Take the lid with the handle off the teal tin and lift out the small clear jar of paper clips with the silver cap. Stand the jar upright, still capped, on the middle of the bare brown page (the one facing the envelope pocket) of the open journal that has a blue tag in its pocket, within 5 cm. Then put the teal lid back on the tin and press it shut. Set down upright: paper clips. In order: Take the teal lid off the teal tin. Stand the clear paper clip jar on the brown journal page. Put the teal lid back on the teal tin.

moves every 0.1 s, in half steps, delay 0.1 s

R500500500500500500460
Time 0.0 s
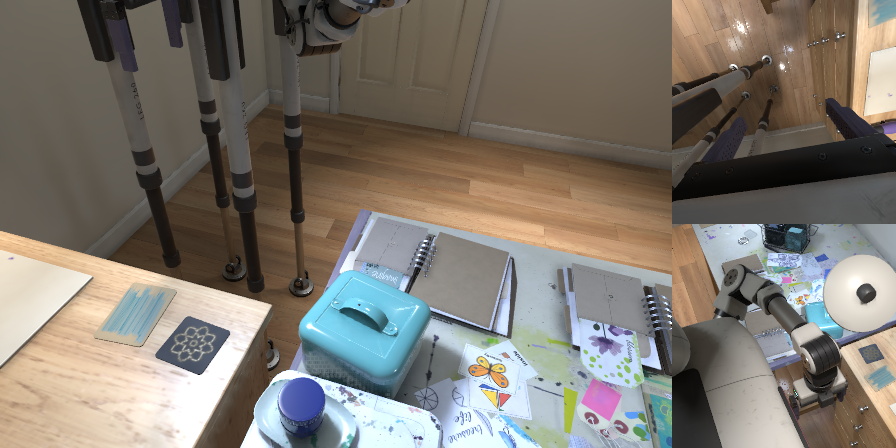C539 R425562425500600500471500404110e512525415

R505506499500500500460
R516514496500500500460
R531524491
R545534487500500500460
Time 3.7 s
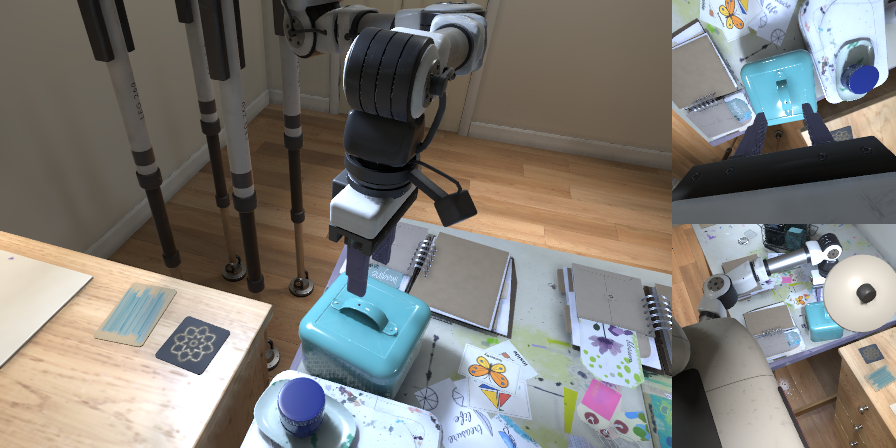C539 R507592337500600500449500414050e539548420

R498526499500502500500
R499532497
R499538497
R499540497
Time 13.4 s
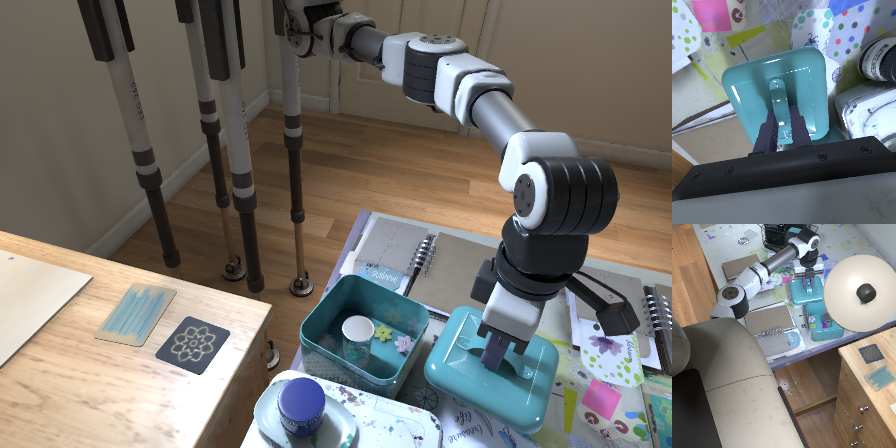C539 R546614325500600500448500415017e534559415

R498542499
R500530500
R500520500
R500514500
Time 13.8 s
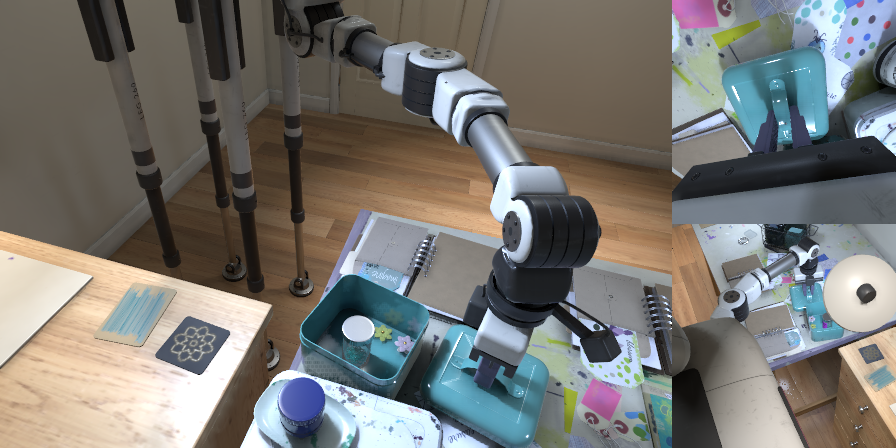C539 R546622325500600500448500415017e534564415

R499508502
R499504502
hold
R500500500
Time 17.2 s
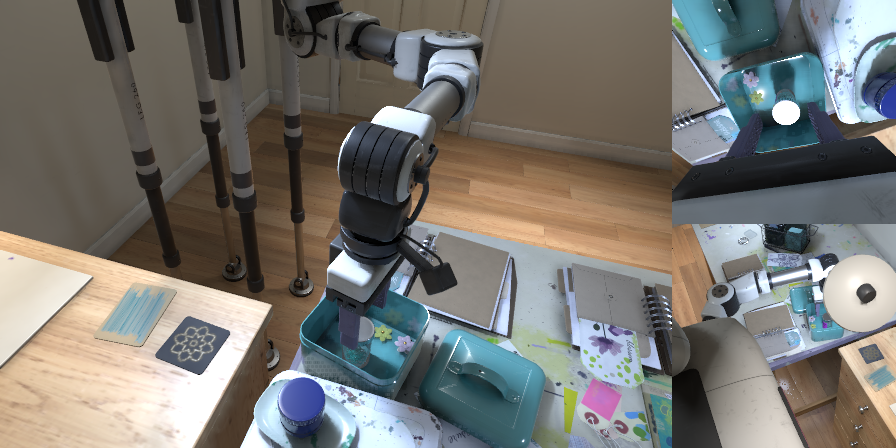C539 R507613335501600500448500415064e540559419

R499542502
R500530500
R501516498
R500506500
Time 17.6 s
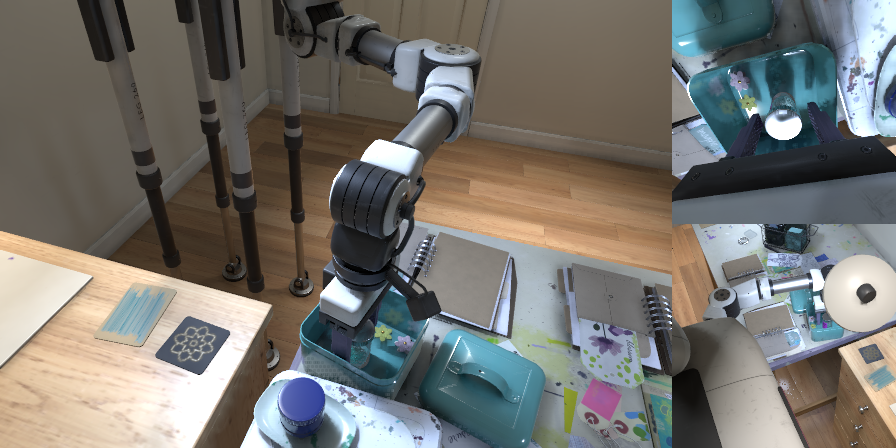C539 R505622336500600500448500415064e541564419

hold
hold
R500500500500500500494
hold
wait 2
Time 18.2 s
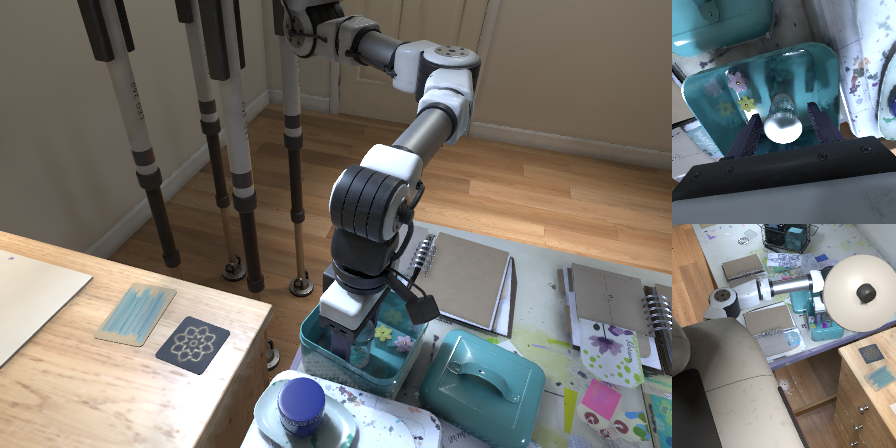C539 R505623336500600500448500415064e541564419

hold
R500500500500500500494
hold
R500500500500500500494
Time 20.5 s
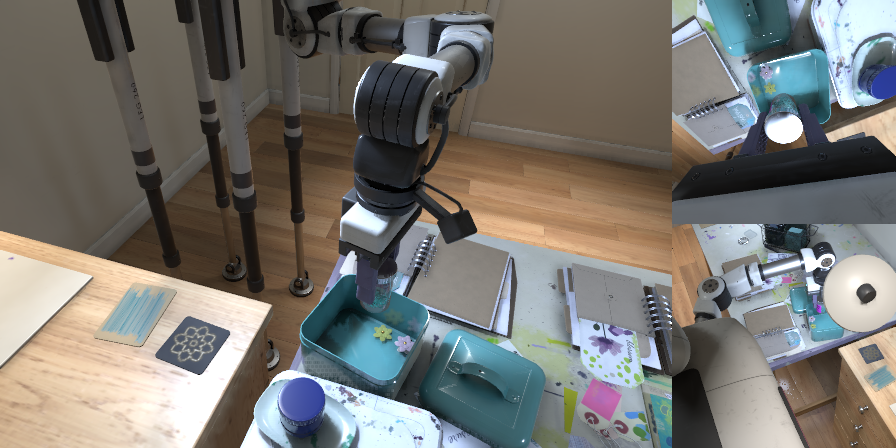C539 R512598341500600500448500415042e544552423

R560494552
R562500553
R564506552
R563510551
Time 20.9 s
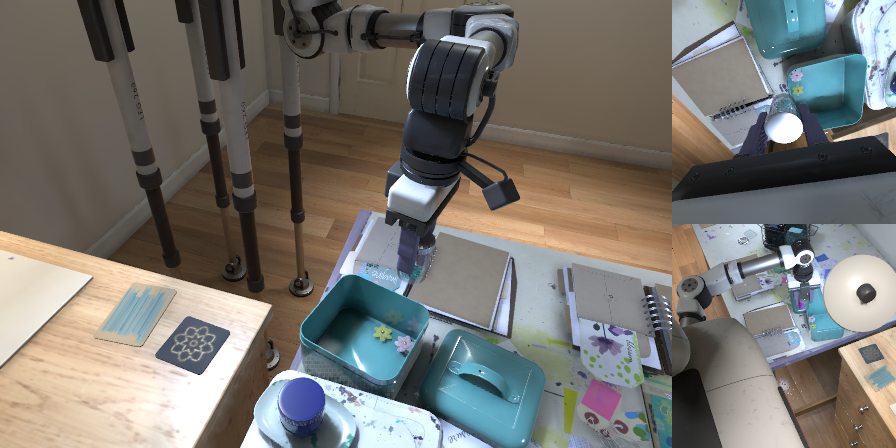C539 R525597352500600500448500415042e555551435

R560512552
R560514552
R558518551
R556526550
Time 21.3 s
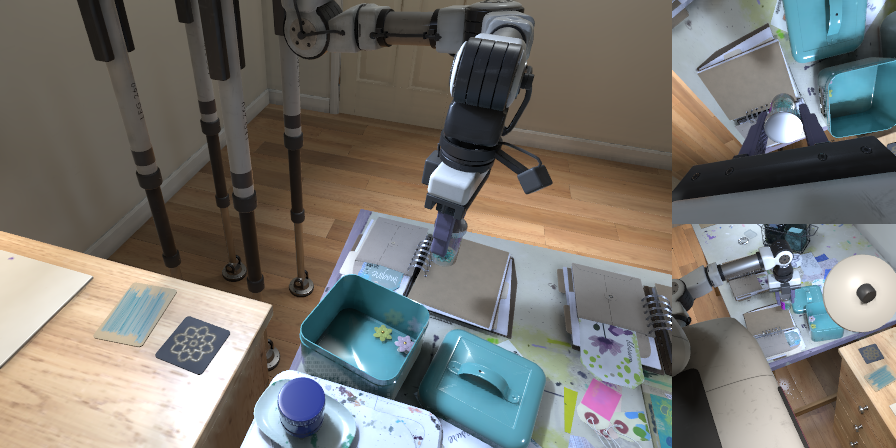C539 R538600363500600500448500415042e564553447

R554532546
R548542540e523532547
R540550535e519536542
R527556525e513532529
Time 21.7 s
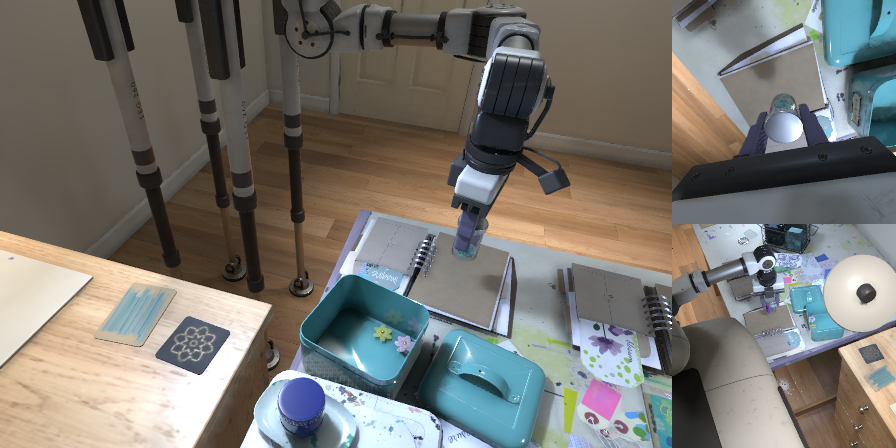C539 R548608372500600500448500415042e570557459

R515552514
R504540505
R501530503
R502516501
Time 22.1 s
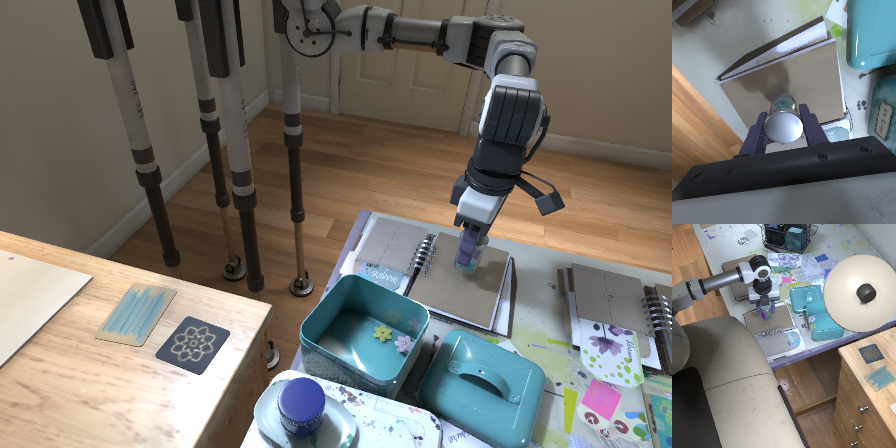C539 R551618375500600500448500415042e572563463

hold
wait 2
R500502500
R500506500
R498508499
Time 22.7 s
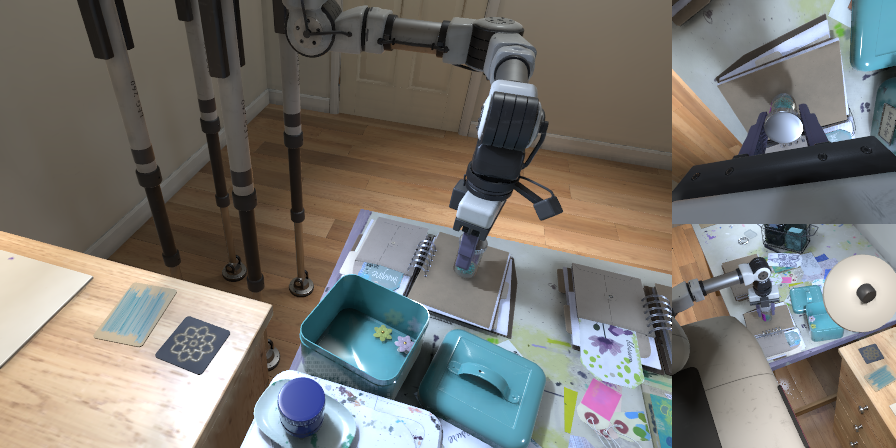C539 R551619375500600500448500415042e572564463

R498506499
R500504500
R500504500
hold
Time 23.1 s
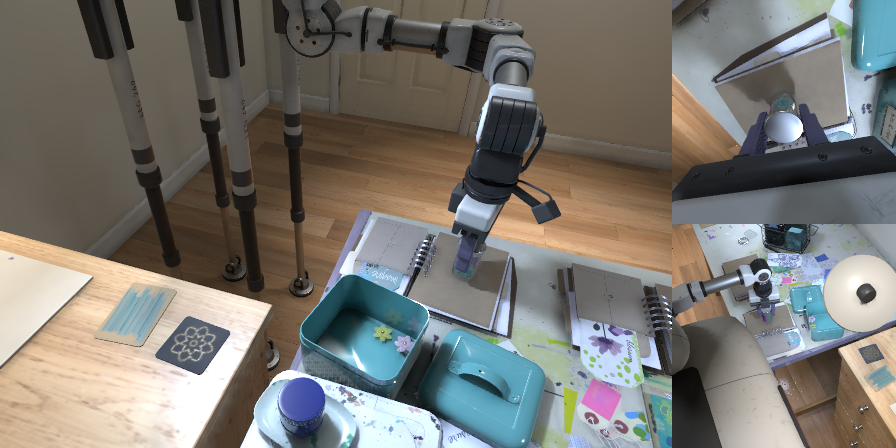C539 R551620375500600500448500415042e572565463

hold
hold
R500500500500500500519
hold
hold
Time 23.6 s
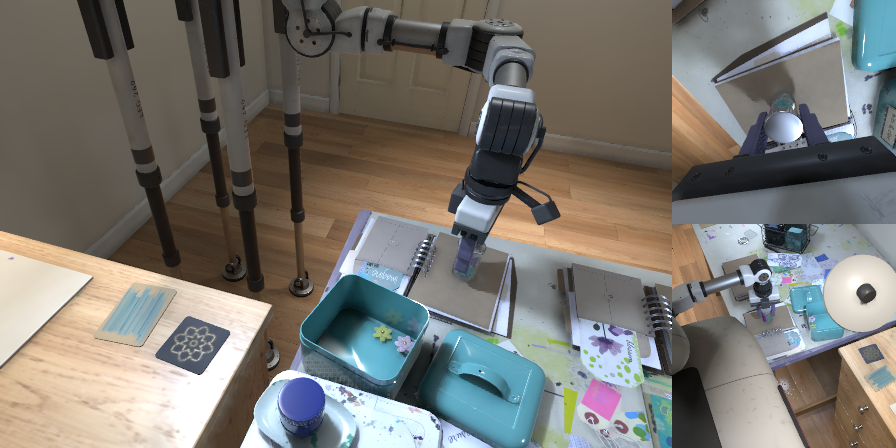C539 R551621375500600500448500415042e572565463

hold
hold
hold
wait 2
R501488498
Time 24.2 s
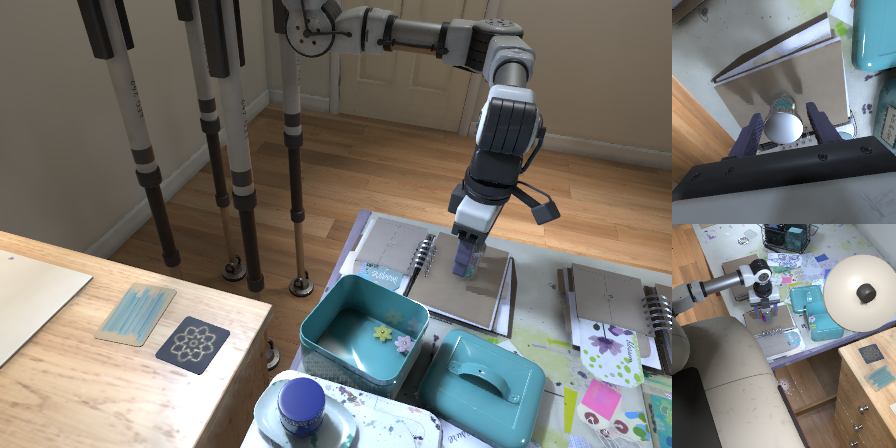C539 R551621375500600500448500415061e572565463

R501476498
R501462498
R501450498
R498440487
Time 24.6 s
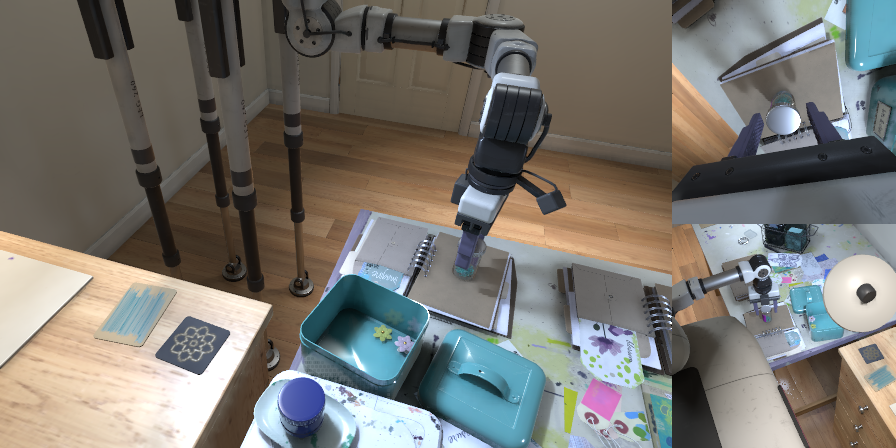C539 R551615375500600500448500415061e571562463

R496438472
R493460449
R492484432
R491498422
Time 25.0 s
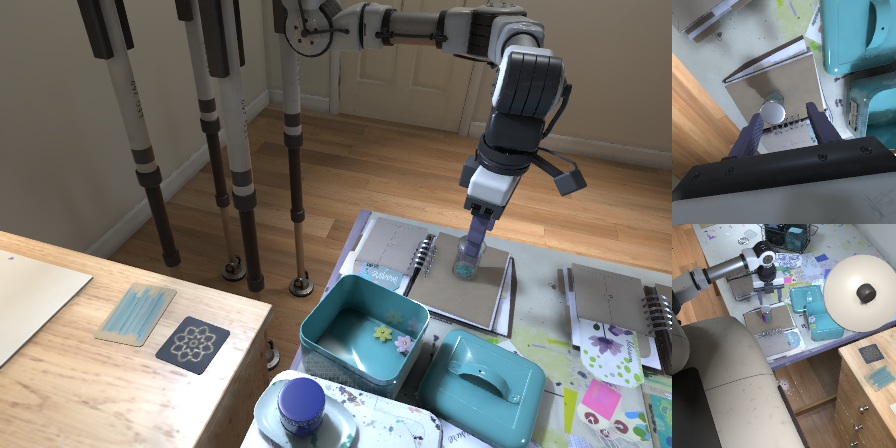C539 R550605367500600500448500415061e569556457

R490500419
R490502419
R491506418
R494512420
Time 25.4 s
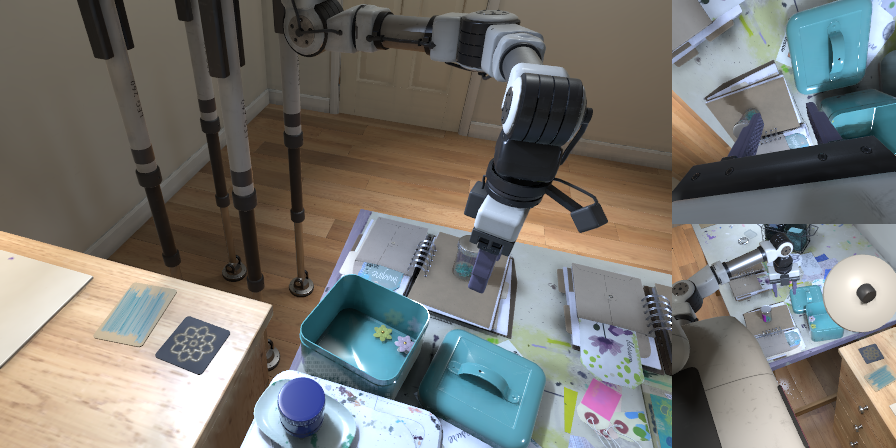C539 R548605350500600501448500415061e561556441

R493518421
R494526424
R493536426
R492546435
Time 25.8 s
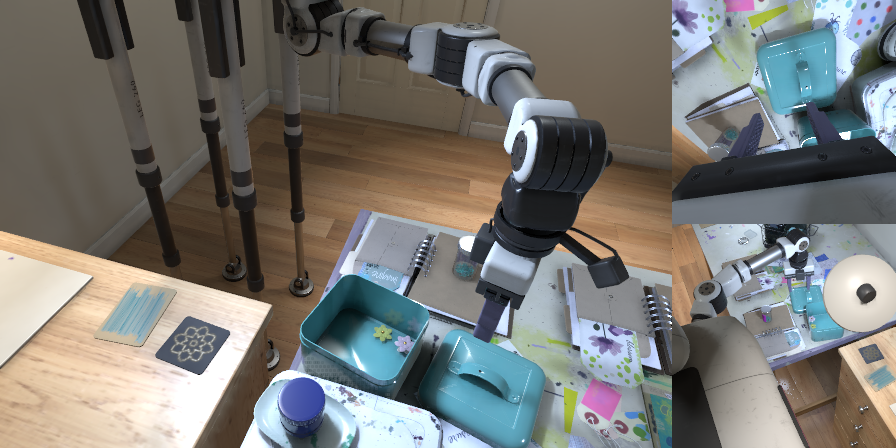C539 R547609334500600501448500415061e548557426

R491554448
R494558466
R498554485
R500544496
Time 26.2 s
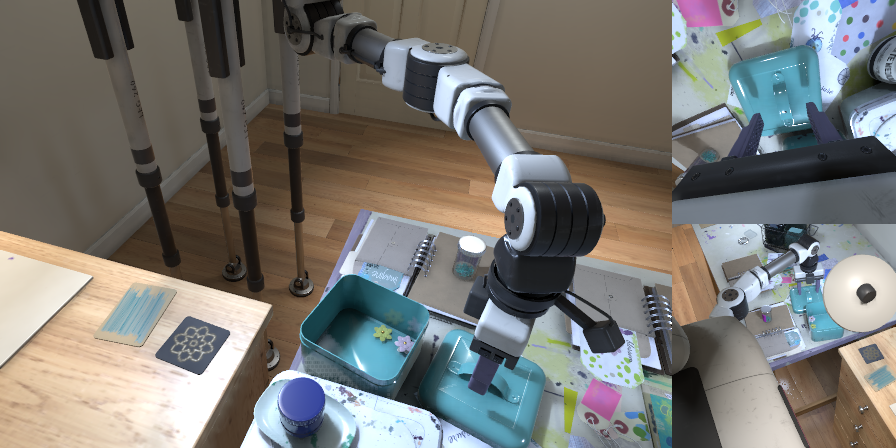C539 R545620325500600500448500415061e535562415

R503530499
R503516499
hold
R500502500
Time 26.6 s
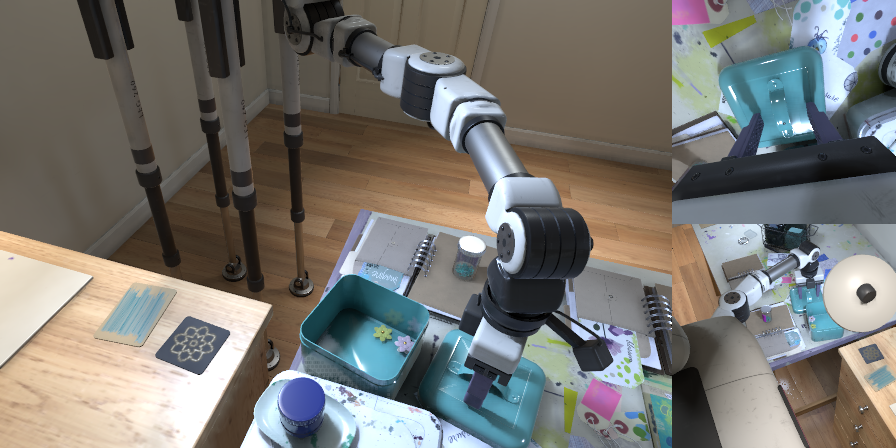C539 R545625325500600500448500415061e534566414

hold
R500500500500500500460
R500500500500500500460
R500500500500500500460
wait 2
R500500500500500500460
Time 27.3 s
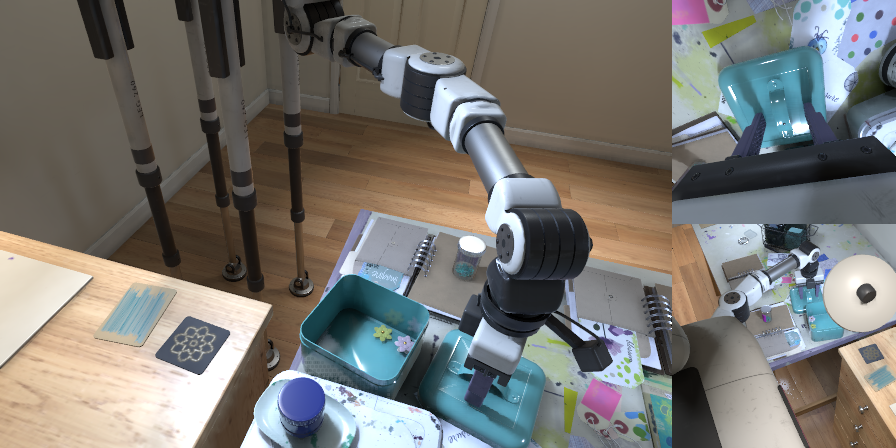C539 R545625325500600500448500415047e534566414

R500500500500500500468
hold
hold
hold
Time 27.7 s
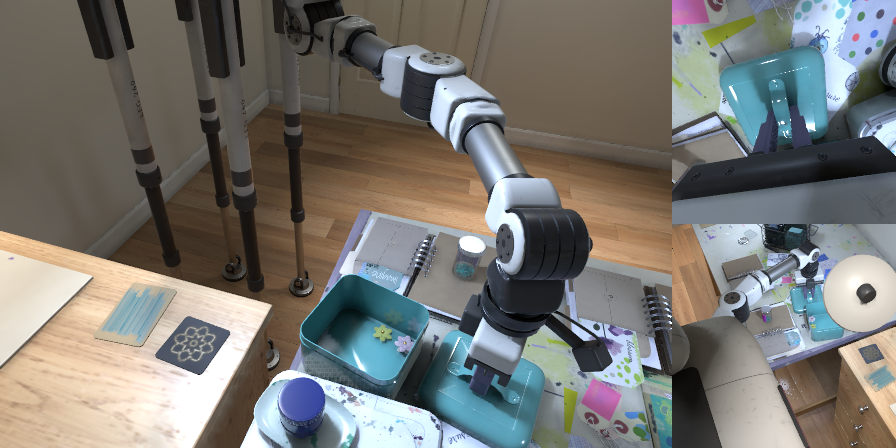C539 R545625325500600500448500415018e534566414

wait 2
R502490501
R502478501
R502462501
R500452500
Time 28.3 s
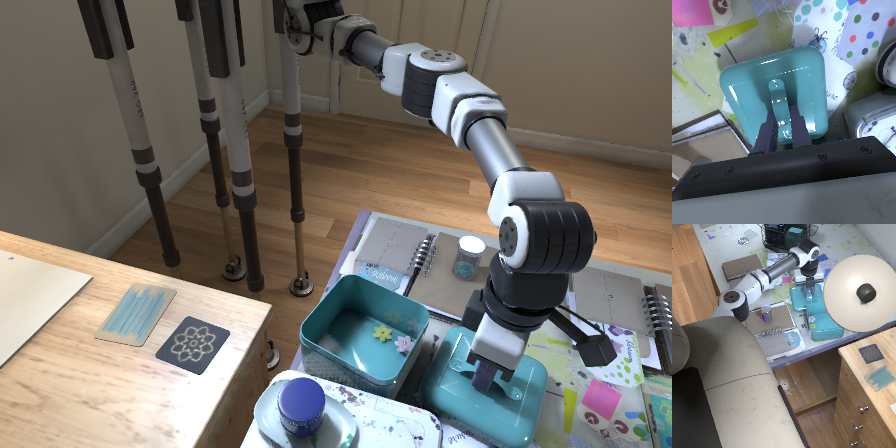C539 R545622325500600500448500415017e535565415

R497440501
R493432503
R485430505
R473436510
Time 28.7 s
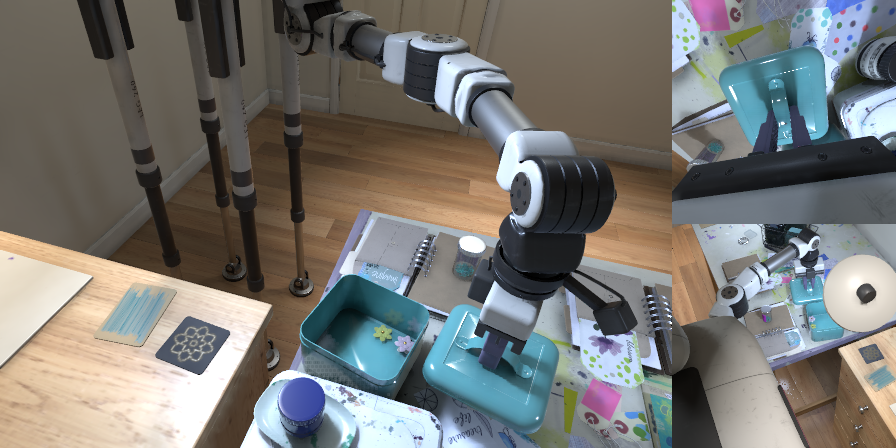C539 R545610325500600500448500415017e534559415

R454452515
R439470520
R431486522
R429494521
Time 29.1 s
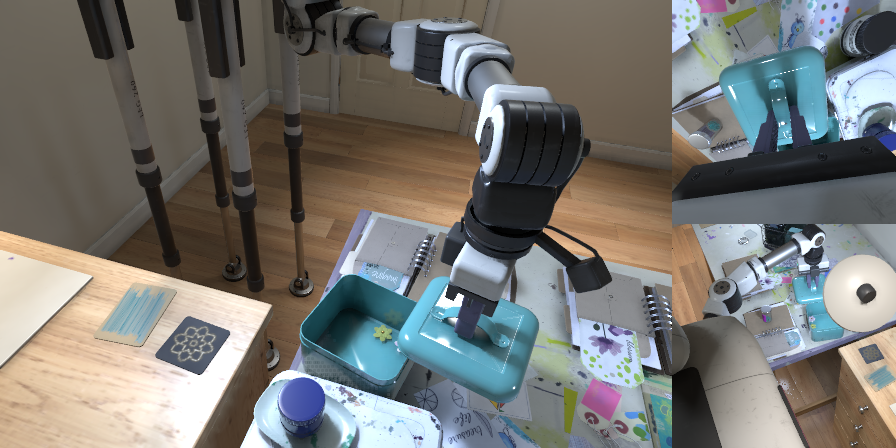C539 R534601328501600500448500415017e538553418

R430496519
R429496518
R429500521
R432504520e501510498
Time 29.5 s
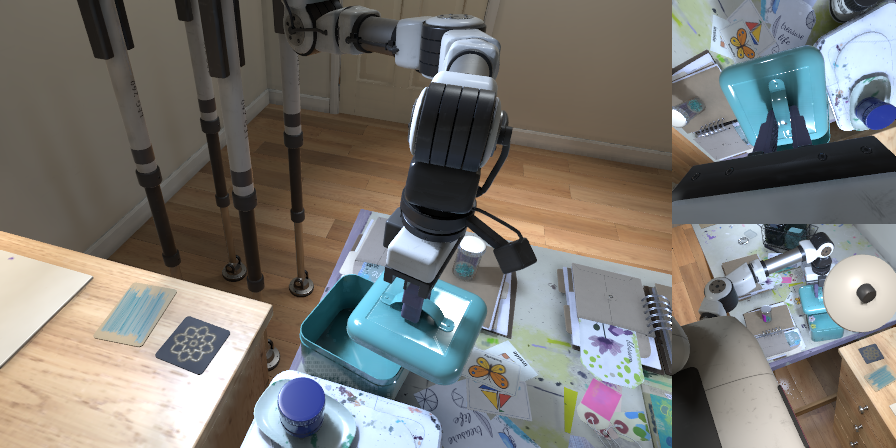C539 R519600332501600500448500415017e540553420

R440510518
R452516513
R469520509
R484520504
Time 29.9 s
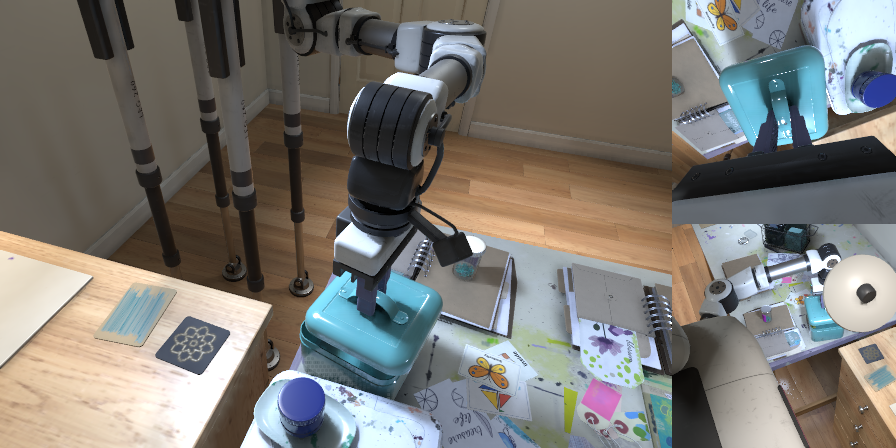C539 R508603336500600500448500415017e541554420

R495512501
hold
R500500500
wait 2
R500502500
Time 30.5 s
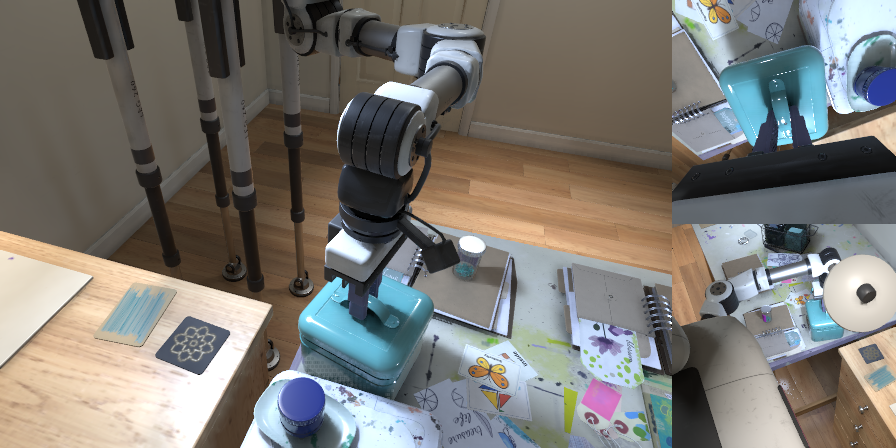C539 R507605336500600500448500415017e541556420

R499504497
R499506497
R501506498
R500506500
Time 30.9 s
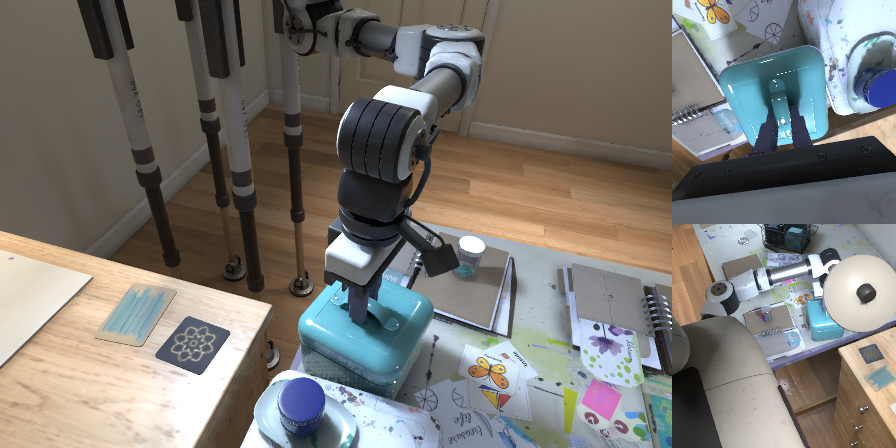C539 R507606336500600500448500415017e540556419

R500506500
R498506499
R500508500
R499512502
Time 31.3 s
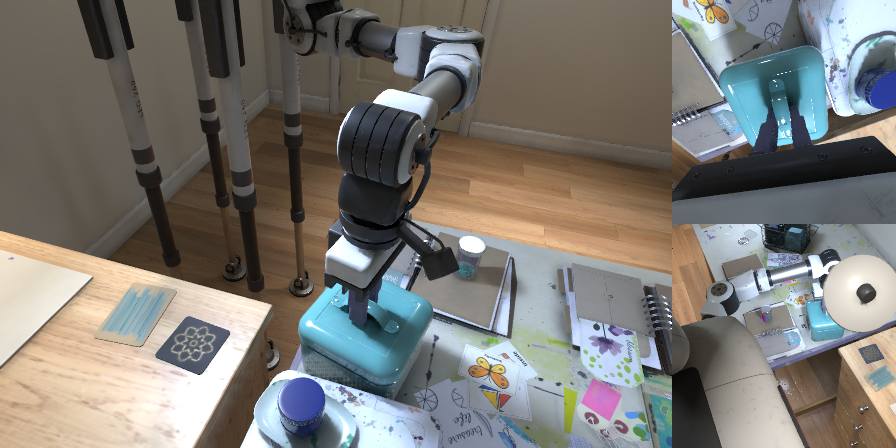C539 R507607336500600500448500415017e540557419

R499514502
hold
hold
R499518502
R499520502
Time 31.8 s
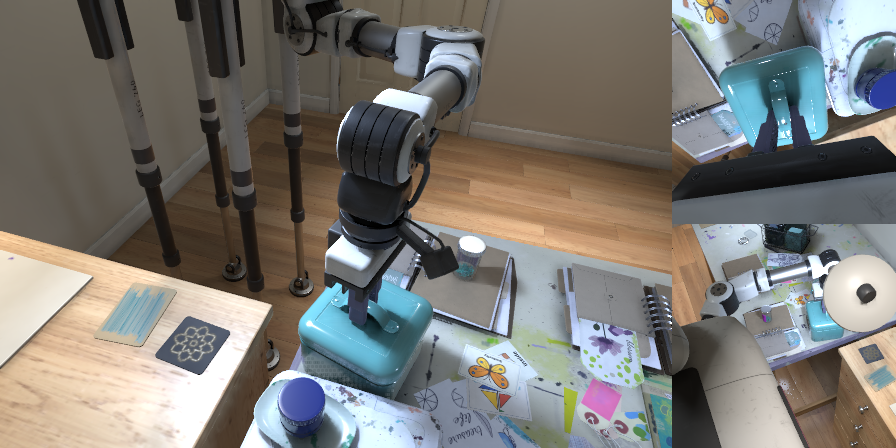C539 R507607336500600499448500415017e541557419

R499522502
R498524503
R498524503
R500524504
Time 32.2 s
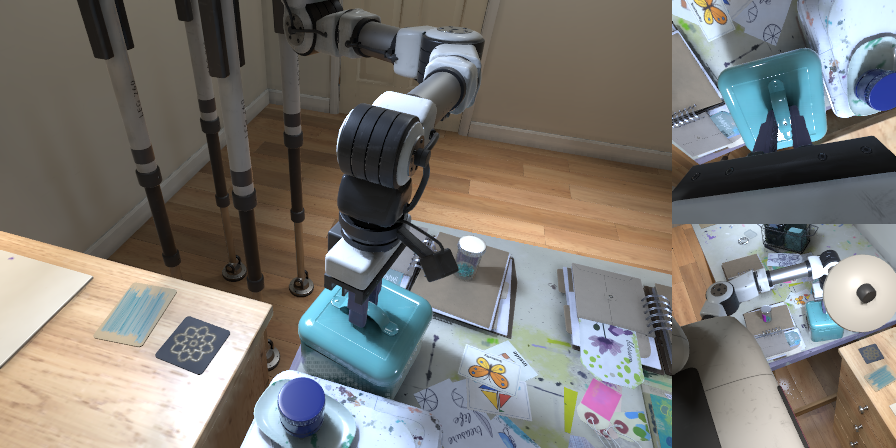C539 R507607335500600499448499415018e541557419

R500526504
R500528504
hold
hold
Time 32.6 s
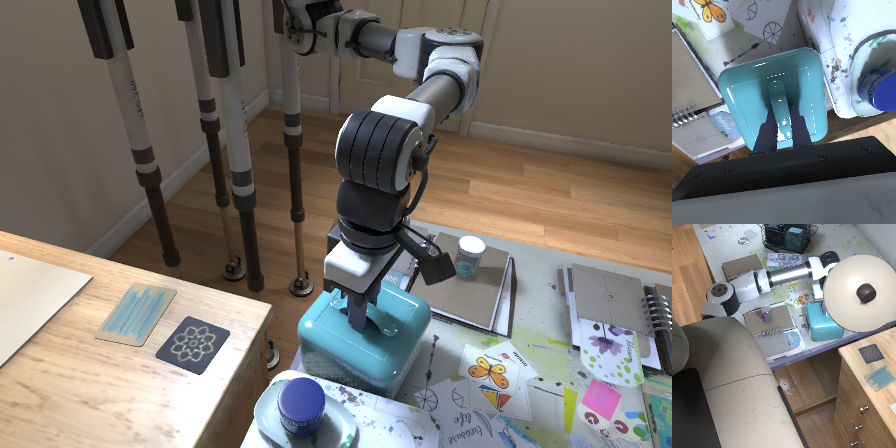C539 R507608336501600500448501415018e540558419

R502514501500500500500
R502508501
R502502501
R502498501
R501494503
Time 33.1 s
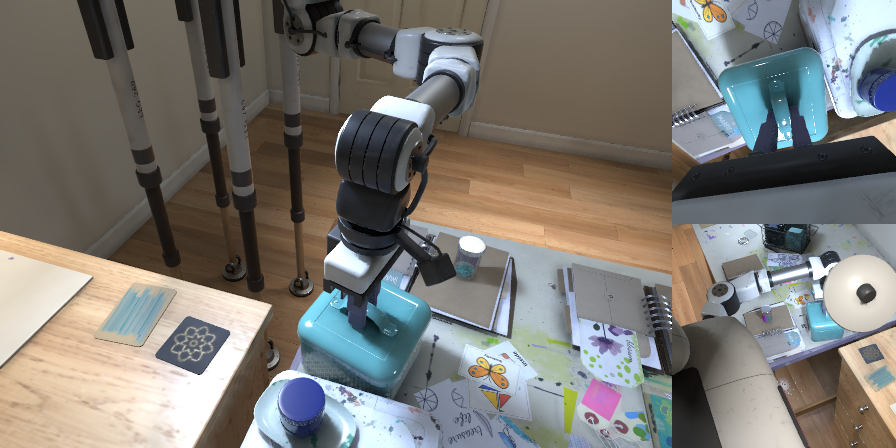C539 R507608336501600501448501415017e540557419

R499492502
hold
hold
hold
R499500502
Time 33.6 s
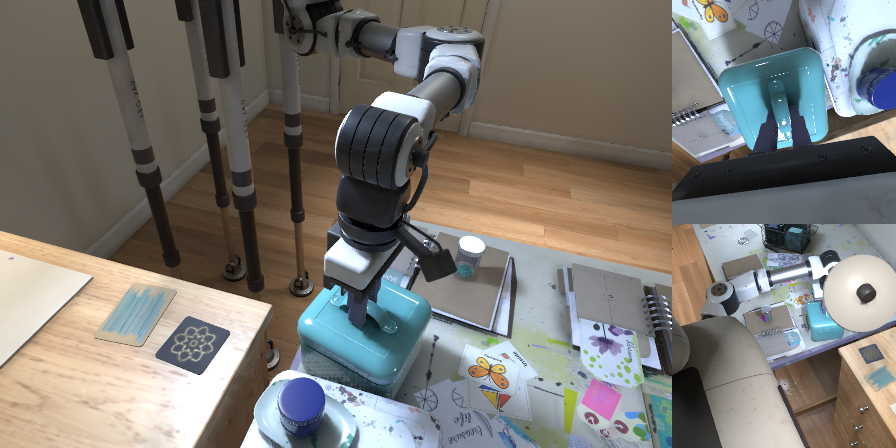C539 R507607336501600500448501415017e541557419

R499502502498500499500
R499504502
R499504502496500500500
hold
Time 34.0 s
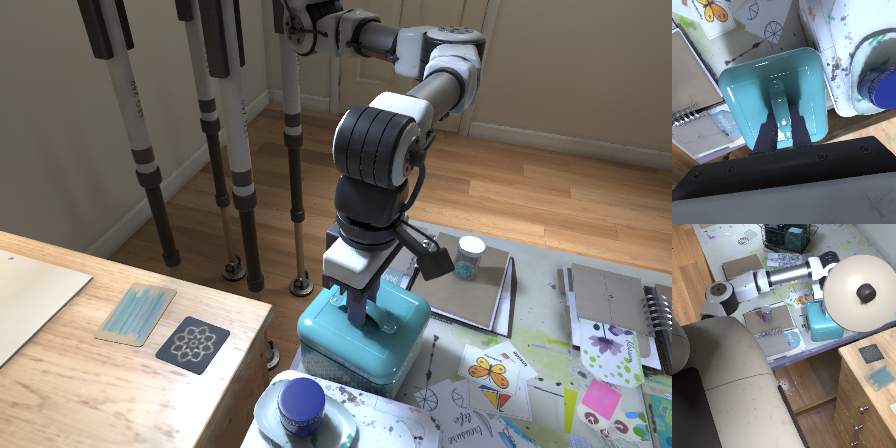C539 R506608336501600499448500415017e541557420

R499502502
R499502502498500499500
R499504502497502498500
hold
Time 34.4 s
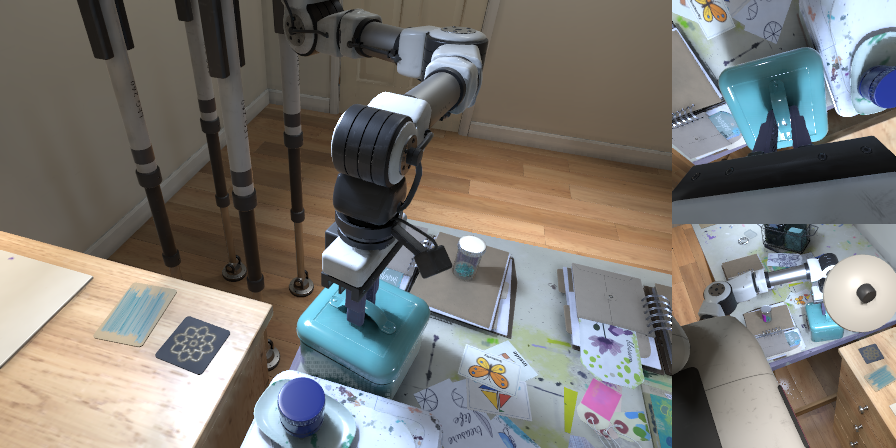C539 R506608337502600497447498415017e542557421

R500504500498500499500
R500506500
R500506500498500499500
R500504500
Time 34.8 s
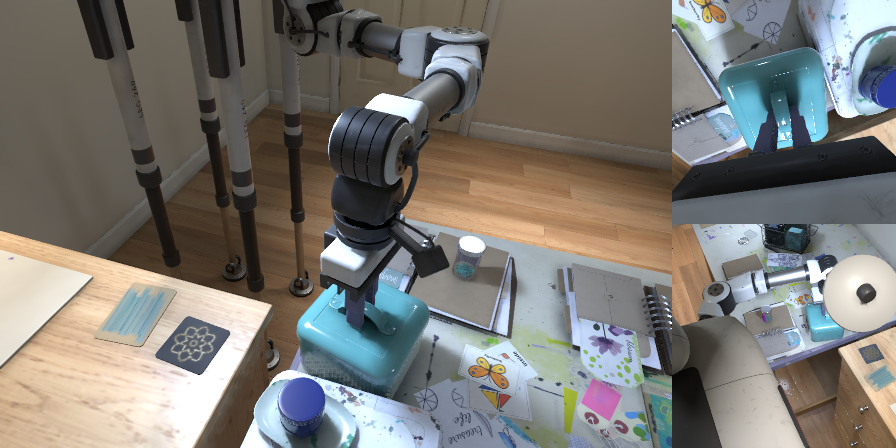C539 R506609337503600495447497415017e543558421

R500506500
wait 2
R502508501
R502512501
R502514501
R500516500
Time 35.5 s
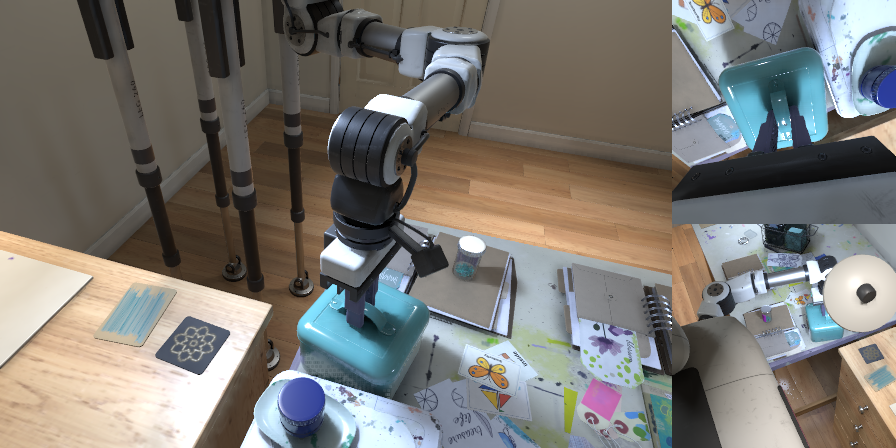C539 R506610337503600495447497415017e543558421

hold
R500520500
hold
R500522500
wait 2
R500518500
R500516500
R500512500
R502508501
R502506501
R502502501
R500500500
R500498500
R500496500
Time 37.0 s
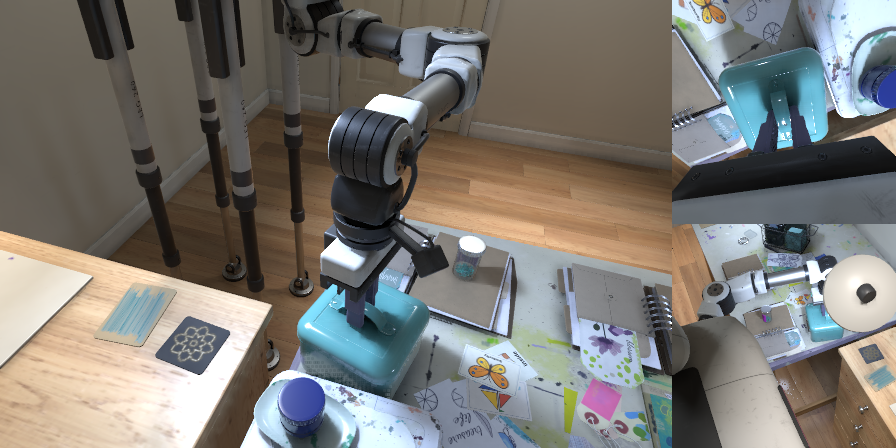C539 R506610337503600495447497415017e543558421

R500494500
hold
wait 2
R500500500
R500502500
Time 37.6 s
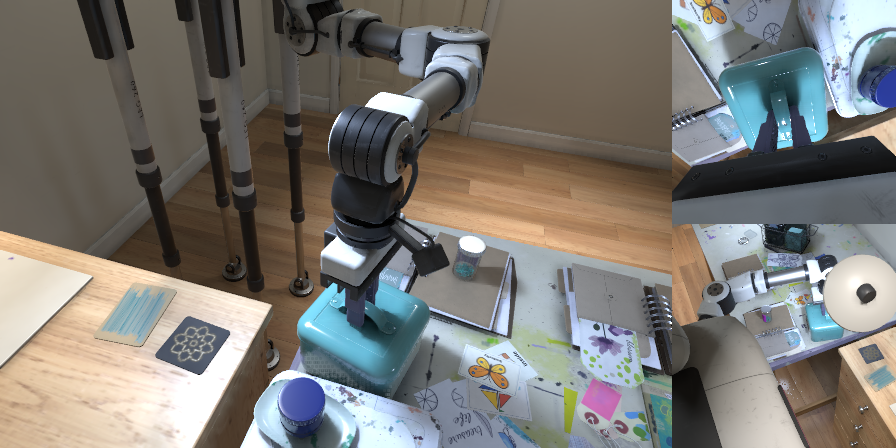C539 R506609337503600495447497415017e543557421

R498504499
hold
R500502500
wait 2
R500502500500500500540
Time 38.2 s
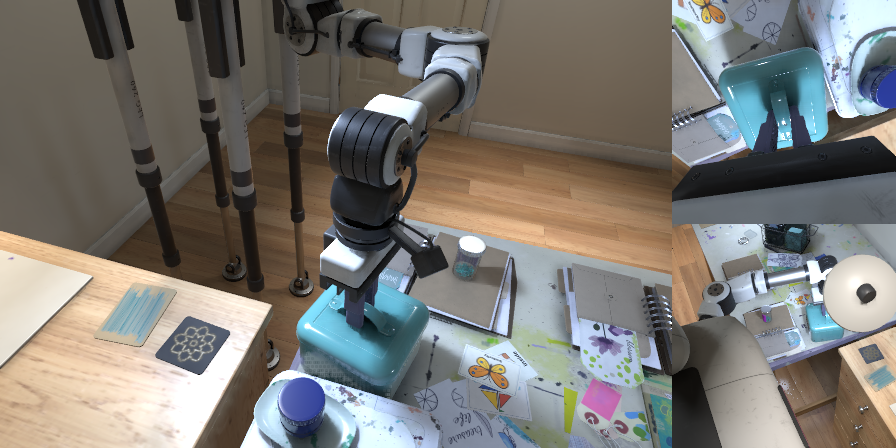C539 R506610337503600495447497415017e543558421

R500502500500500500540
R500502500500500500540
R500502500500500500540
R502502501500500500533
hold
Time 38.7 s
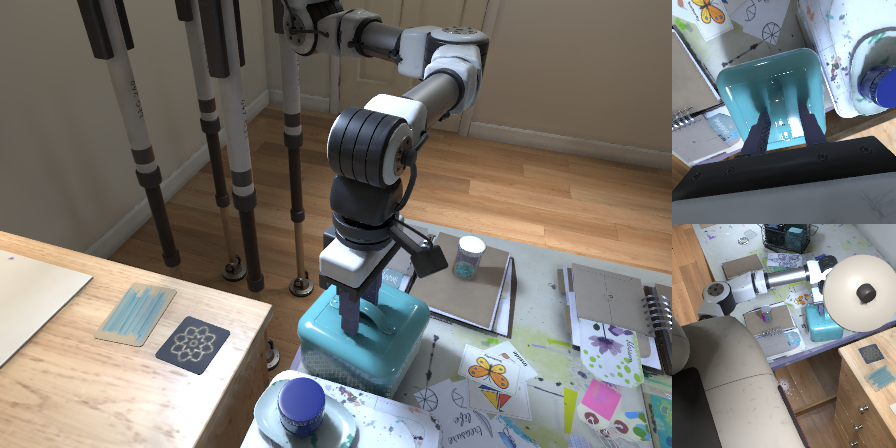C539 R506609337503600495447497415047e543558421

hold
hold
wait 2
R500494500500500500540
R500484500500500500540
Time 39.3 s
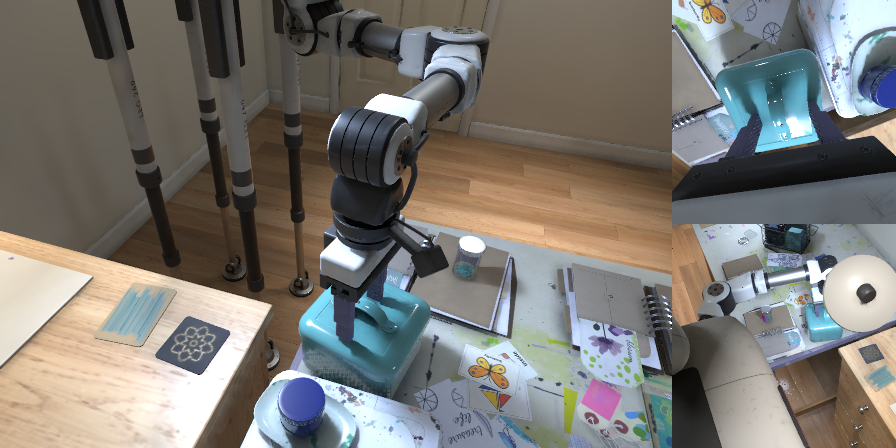C539 R506609337503600495447497415065e543558421

R500470500502500501540
R500460500502500501540
R497448501502500501533
R495440501502500501500
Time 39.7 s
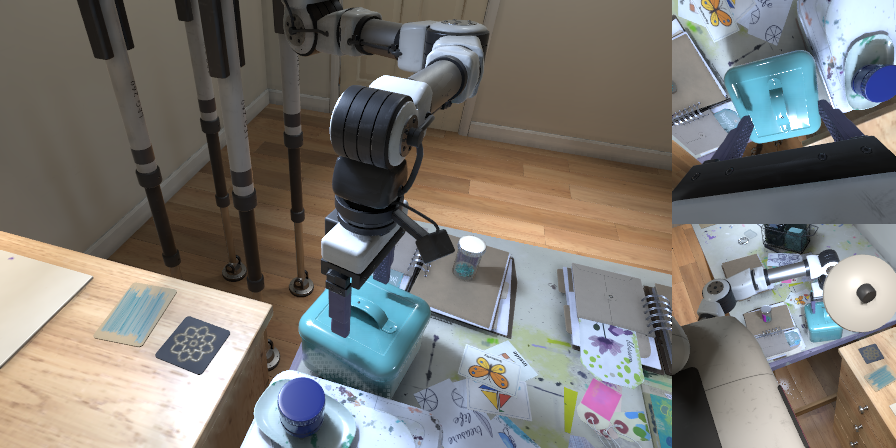C539 R506603337502600496447498415098e542555421

R496434507503500502500
R499434513
R498436522503498502500
R497442528
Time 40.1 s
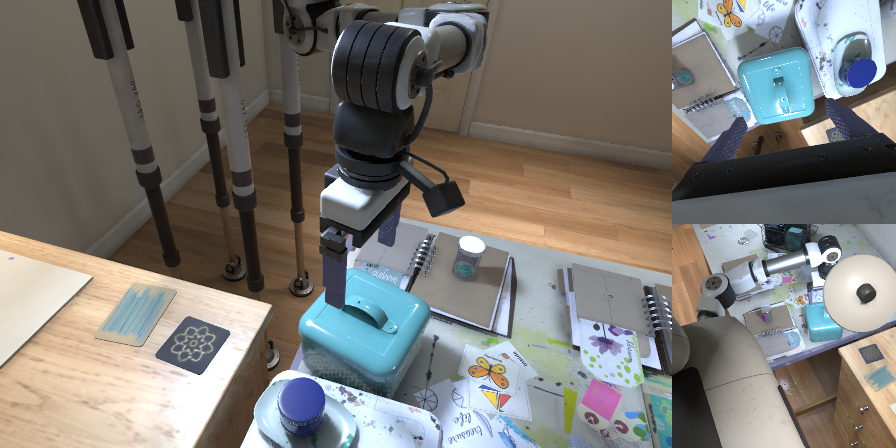C539 R506589339501600498447499415109e541548421

R496450526502500501500
R497460524502500501500
R499470518
R501480514e504480509
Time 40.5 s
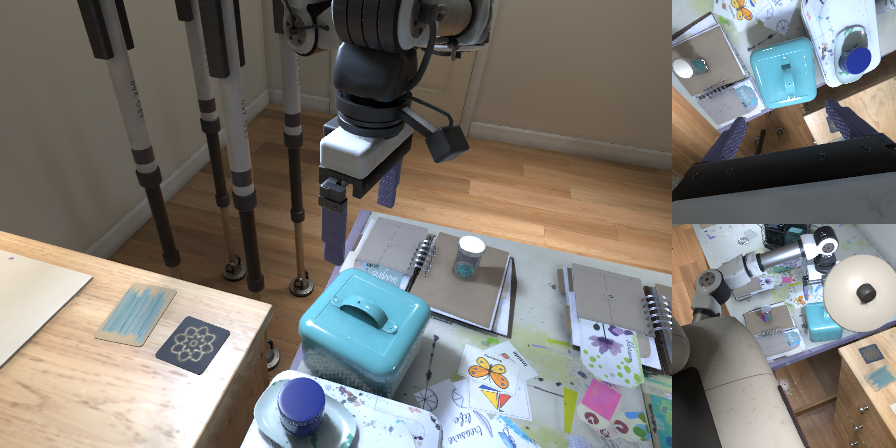C539 R505579344500600499448499415109e542543424

R500490507
hold
hold
hold
